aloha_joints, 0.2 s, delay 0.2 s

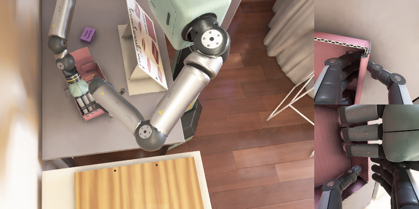R joints 61 26 -84 87 -47 5 46, 497 89 75, -8 70 -71, -7 70 71, 20, tips 0 -20 145, 23 17 146, 0 17 146, -23 18 147. L joints 72 32 -101 108 -70 -20 79, 425 104 24, 2 -7 -100, -11 99 -7, 3, tips 0 6 141, 23 -13 145, 0 -15 145, -23 -17 145. Torso joints 815. Base. Camera 534 605 1285, -24 -31 -92, -89 45 8
[1.263, 0.558, -1.761, 1.879, -1.228, -0.354, 1.380, 0.03, 0.000, 0.006, 0.141, 0.023, -0.013, 0.145, 0.000, -0.015, 0.145, -0.023, -0.017, 0.145, 1.063, 0.448, -1.472, 1.520, -0.812, 0.089, 0.795, 0.16, 0.000, -0.020, 0.145, 0.023, 0.017, 0.146, 0.000, 0.017, 0.146, -0.023, 0.018, 0.147, 0.815, 0.000, 0.000, 0.000]

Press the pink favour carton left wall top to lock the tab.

[1.262, 0.559, -1.761, 1.885, -1.231, -0.357, 1.386, 0.00, 0.000, -0.014, 0.128, 0.023, 0.001, 0.140, 0.000, -0.002, 0.141, -0.023, -0.002, 0.140, 1.062, 0.447, -1.473, 1.519, -0.811, 0.089, 0.794, 0.16, 0.000, -0.020, 0.144, 0.023, 0.018, 0.146, 0.000, 0.018, 0.146, -0.023, 0.018, 0.147, 0.815, 0.000, 0.000, -0.001]
